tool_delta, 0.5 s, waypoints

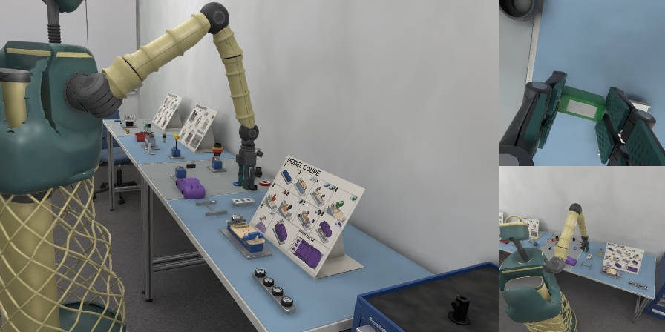R 17 549 1739, 0 100 1, 39 1 -92, 43. Base. Camera 1472, 1 26 97, 100 -6 0

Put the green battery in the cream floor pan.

R464555462499500529490 B500500500
